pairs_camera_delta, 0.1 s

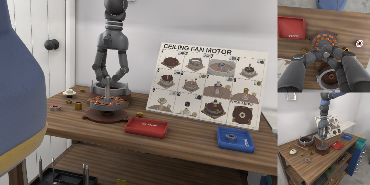R -104 -42 946, -10 97 21, -97 -15 21, 0, tips 0 -11 175, 15 12 179, -15 -1 176. Base. Camera 350, 7 -96 -26

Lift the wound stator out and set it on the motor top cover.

position x=+1 y=+2 z=+1 rotation rx=-0.5 ry=-0.2 rz=+0.4 thumb thumb_x=+0 thumb_y=+15 thumb_z=-8 index index_x=+0 index_y=-17 index_z=-8 middle middle_x=+0 middle_y=-9 middle_z=-5 | base forward=+0 left=+0 turn_left=+0.0
